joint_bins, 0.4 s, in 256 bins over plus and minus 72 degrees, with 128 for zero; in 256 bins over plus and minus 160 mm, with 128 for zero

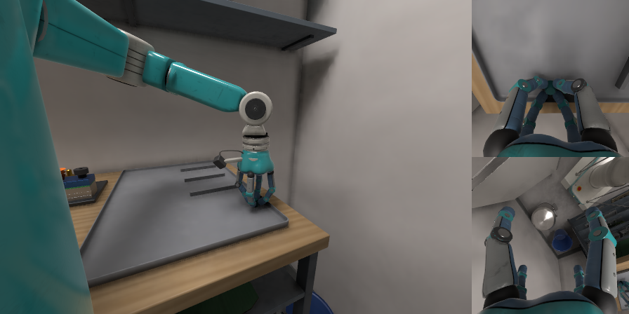R joints 85 54 -69 104 -83 92 158, 447 -181 1043, 0 0 -100, 0 100 0, 126, tips 0 -73 123, 72 0 123, 0 72 123, -72 0 123. L joints 71 74 -84 109 87 -69 -12, 427 345 903, 1 0 -100, -48 88 -1, 17, tips 0 15 123, 14 0 123, 0 -15 123, -15 0 123. Torso joints 473. Base. Head 50 15. Camera 136 71 1116, 62 74 -26, 77 -64 0

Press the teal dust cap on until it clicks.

128 128 128 128 128 128 128 255 128 128 128 128 128 128 128 128 128 128 128 128 129 130 129 129 130 126 128 0 128 115 121 109 128 118 128 146 118 146 128 118 128 128 128 128 128 128
